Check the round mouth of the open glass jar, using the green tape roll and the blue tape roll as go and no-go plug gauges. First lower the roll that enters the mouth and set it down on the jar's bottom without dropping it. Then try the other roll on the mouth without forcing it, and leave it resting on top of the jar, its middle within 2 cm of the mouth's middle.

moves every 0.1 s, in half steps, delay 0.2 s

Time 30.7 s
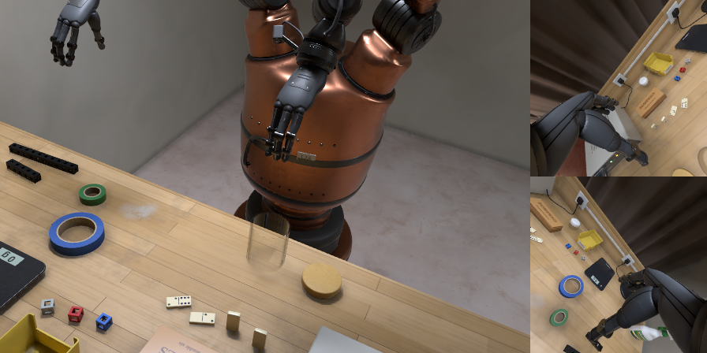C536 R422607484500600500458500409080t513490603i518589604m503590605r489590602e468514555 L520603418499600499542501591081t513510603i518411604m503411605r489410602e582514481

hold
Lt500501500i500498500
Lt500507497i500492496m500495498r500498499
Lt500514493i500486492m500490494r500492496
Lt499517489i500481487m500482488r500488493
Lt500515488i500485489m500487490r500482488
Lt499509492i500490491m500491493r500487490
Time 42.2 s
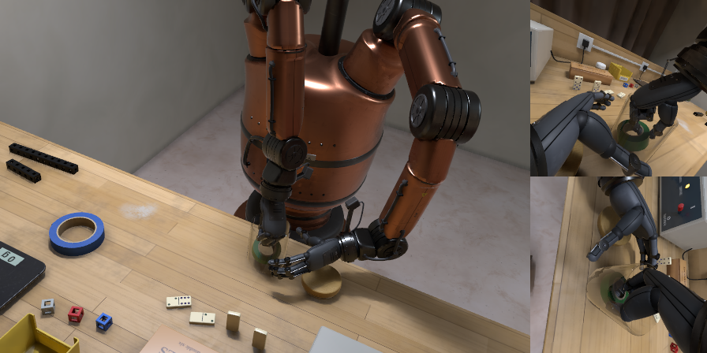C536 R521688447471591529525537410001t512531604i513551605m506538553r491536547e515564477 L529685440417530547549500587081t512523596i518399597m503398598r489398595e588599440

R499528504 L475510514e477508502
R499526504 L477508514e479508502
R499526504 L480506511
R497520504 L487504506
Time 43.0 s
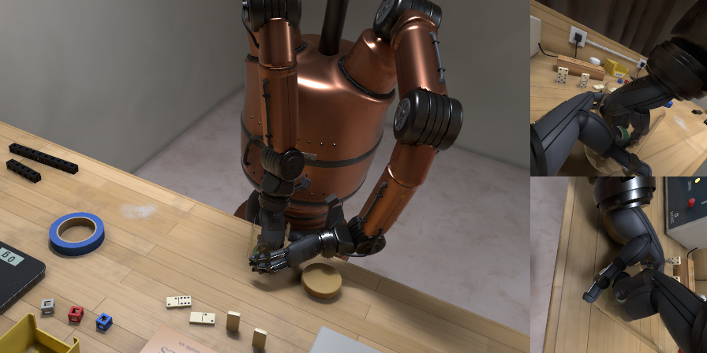C536 R521695447471591529525536410003t512528605i513550604m506538553r491536547e512571476 L522688444417530547549500587081t512523596i518399597m503398598r489398595e584602440

hold
hold
hold
hold
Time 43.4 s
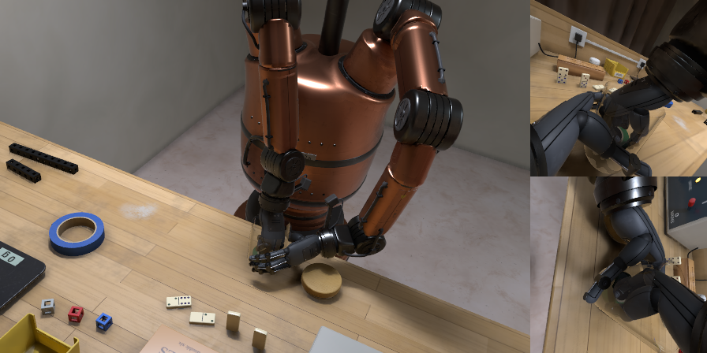C536 R521695447472591529525536410003t513528605i513549604m506538553r491536547e512571476 L522688443417530547549500587081t512523596i518399597m503398598r489398595e584602440

hold
Li500503502m500504502r500504502
Li500505503m500505503r500505503
Li500505503m500505503r500505503
Li500505503m500504503r500504503
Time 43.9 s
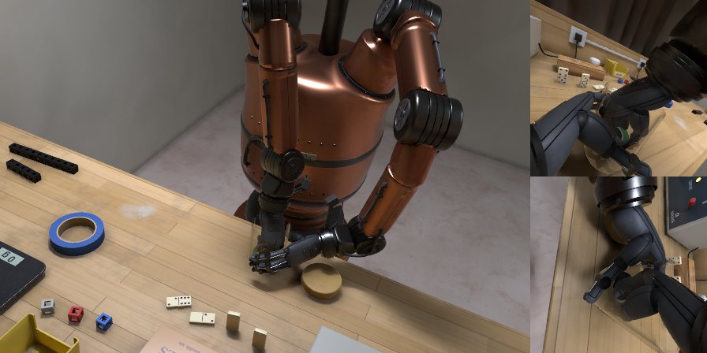C536 R521695447472591529525536410003t513528605i513549604m506538553r491536547e512571476 L522687443417530547549500587081t512523596i518401598m503401600r489401597e584602440

Li500504503m500504503r500504503
Li500504503m500505503r500504503
Li500505503m500505503r500505503
Li500501500m500505502r500506502
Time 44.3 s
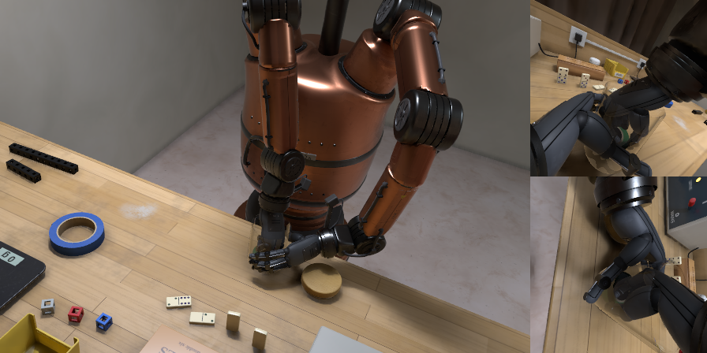C536 R521695447472591529525536410003t513528605i513549604m506538553r491536547e512571476 L522687443417530547549500587081t512523596i517406602m503406603r489406600e584602440

Li500501500m500505501r500507501
Lm500505500
Lm500505500r500504500
Lm500505500r500504500
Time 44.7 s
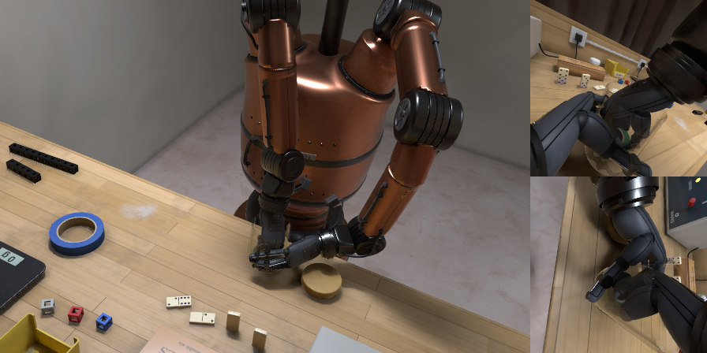C536 R521695447472592529525536410003t513528605i513549604m506538553r491536547e512571476 L522687443417530547549500587081t512523596i517406602m503413605r490414602e584602440

Ri501491498 Lm500505500r500504500
Lm500505500r500504500
Lt500497501i500506502m500501500r500502500
Lt501483507i500515505m500505501r500502500
Lt502469509i500523506m500510500r500505501
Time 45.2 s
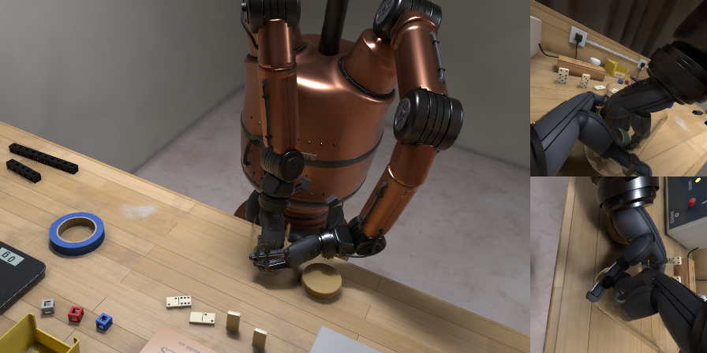C536 R521695447472592529525536410003t513528605i513549605m506538553r491536547e512571476 L522687443417530547549500587081t512523596i517407602m503417605r490418602e584602440

Lt502463508i500526505m500513500r500507501
L499502506500502498500i500525504m500513499r500508501
L499512506497502495500m500514499
L497522506495500491500
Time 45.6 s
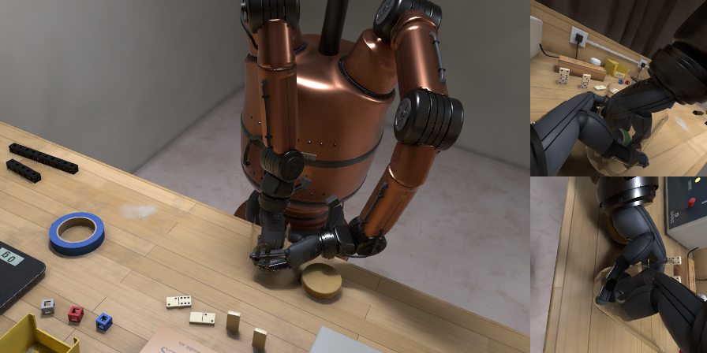C536 R521695447472592529525536410003t513528605i513549605m506538553r491536547e512571476 L522688443417531547549500587081t513511602i518410604m504419605r490419602e584602440

L497524506498500489500t500473503
Lt499469502m499511499r500504500
hold
hold
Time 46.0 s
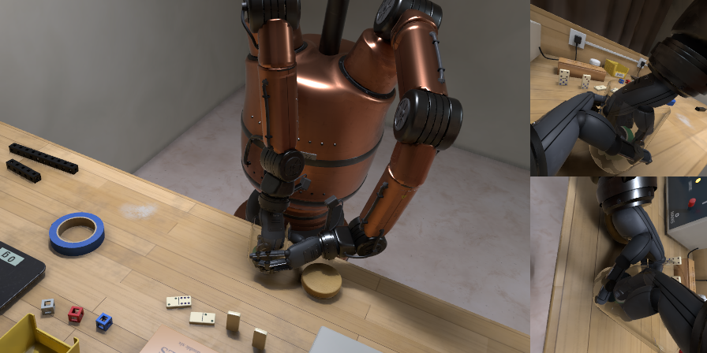C536 R521695447472592529525536410003t513528605i513549605m506538553r491536547e512571476 L522689443418535546549503587081t519511603i522409604m505419605r491419603e583602440

R498500498500500500500
L495516507
hold
hold
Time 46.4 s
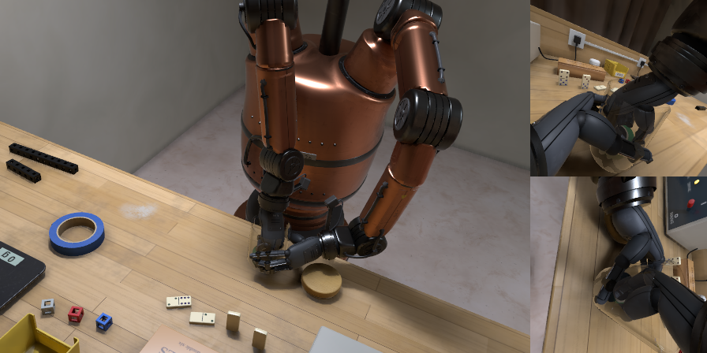C536 R521695447472592528526535410003t513528605i513549605m506538553r491536547e510571475 L522689443418535546550503587081t519511603i522409603m505418605r491419602e583602440

hold
R498500498500500500500
hold
hold
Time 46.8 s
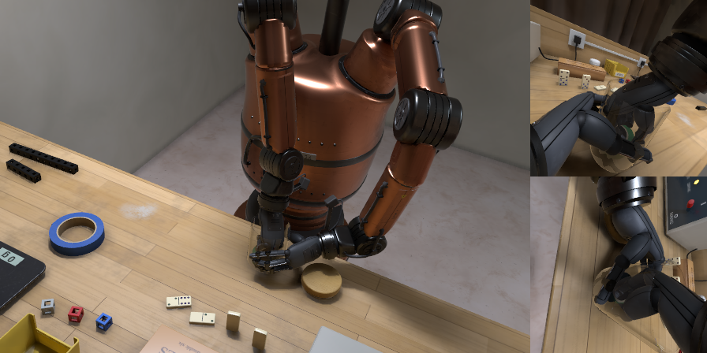C536 R521695447472592527526535410003t513528605i513549605m506538553r491536547e509571475 L522689443418535545549503587081t519511603i522409603m505418605r491418602e583602440

hold
Rt502508498i501495499
Rt500501500i500499500
Rt500498500i500502500
Rt500496500i500504500
Rt500493499i499507500m500500501r500499501
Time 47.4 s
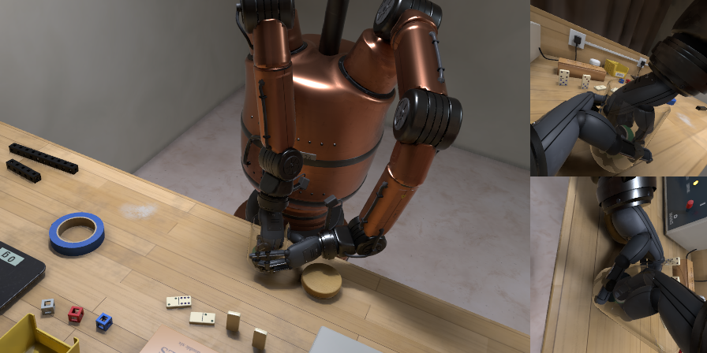C536 R521695447472592527526534410004t512527605i513549605m506538553r491536547e509571475 L522689443418535545549503587081t519511603i522409603m505418605r491418602e583602440

Ri499508500m500501503r500500503
Rt500491499i499509501m500499506r500499505
Rt500489500i499510502m500497505r501497507
Rt501487500i499510502m500499505r500498508
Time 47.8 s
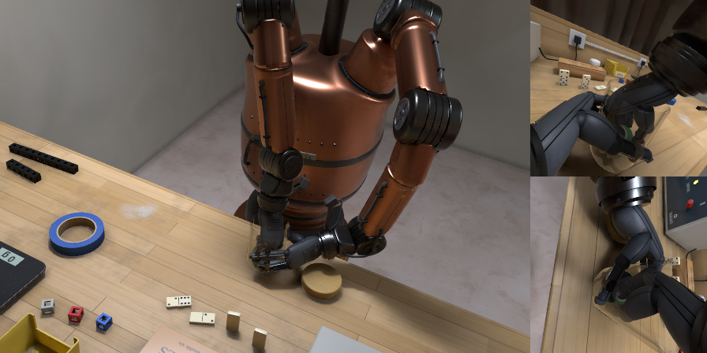C536 R520695446472592527526535410003t512530604i513553604m506537557r491535550e510571475 L522689443418535545549503587081t520511603i522409603m505418605r491419602e583602440

Rt501485500i499511502m500500504r500498507
R500498500502500500500t501484500i499512502r500501506
R501494504506502501500t501482500i499513502
R501486504506502501500t501480500i499514503
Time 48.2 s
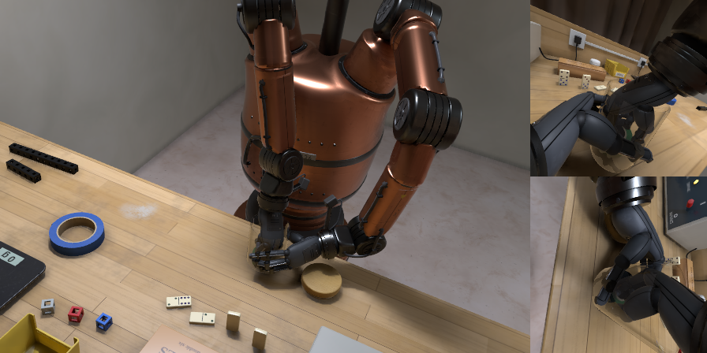C536 R520695446472592528526535410002t513530604i513553604m506537561r492533558e510571475 L522689443418535545549503587081t520511603i522409603m505418605r491419602e583602440

R503474505t501478500i498514503
R504460503t502476500r500500499
R506448499t502475500i498512502r500500498 Lt494468502r499505500
R507438495t503477499i500506500
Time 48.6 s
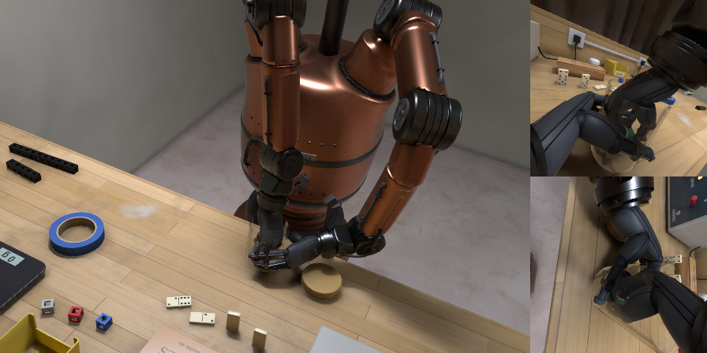C536 R520692448471590531524539411010t512527604i512563606m506537562r492534560e515568476 L522689444418535546550501587081t526511602i521410604m505420605r490420602e583602440

R507432495i500502500r500501499 Lt490469503r499500500
R502430498t502490500i501489499r500500498 Lm499510500r500496500
R499432504t500499500i502484497m500500499r500500497
R499436504t498505500i502481496m500500497 Li498522503r500499500
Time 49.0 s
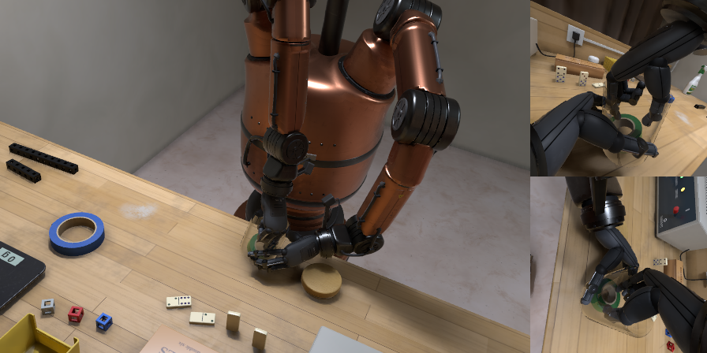C536 R521680446471591530525537411016t515522603i512565607m506537562r492534557e520557480 L521690445419535547550500587081t528511602i520413605m505420605r489421602e582602440

R500442498t500510498i502487496r500500497 Lt494470502m500512500r500506500
R500456498i501493498m500500497
R500476498t499497501i499509502m499500502r500500501
Rm499500502 Lt496470502m499512499r500502500
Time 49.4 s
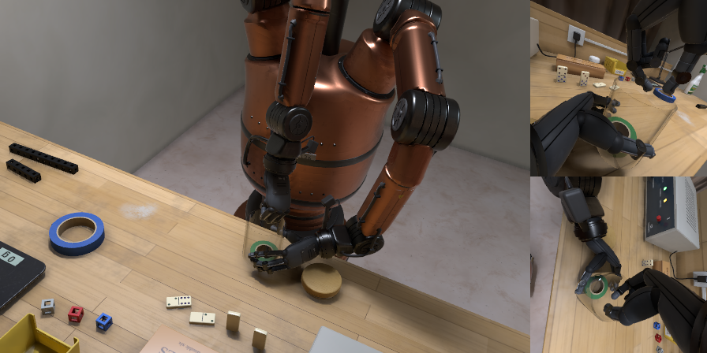C536 R521668447472591530525537411001t514528602i514546602m506537559r492534553e531548487 L521690444419535546549501587081t525510603i519414605m504419606r489420602e582602440

hold
Rm500500502
R494492499 Lt501479503i499513503m500507500r500501500
R484470499500502500500 L502502498t499497501i500502501m500501500
